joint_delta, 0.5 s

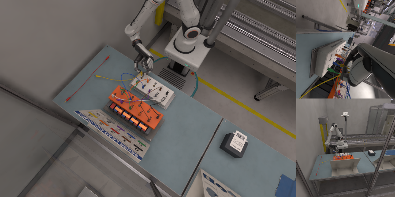R joints 53 21 130 -85 -100 -23, 477 -123 119, 90 28 -34, -32 95 -7, 0, tips 26 52 155, 27 78 157, 9 65 89, -15 62 79, -31 60 72. Torso joints 525. Base. Camera 943 160 1113, -32 -14 -94, -53 85 5

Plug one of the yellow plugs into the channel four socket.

R510562492504502448500t501509495i501492496m500500500r500500501l501500500
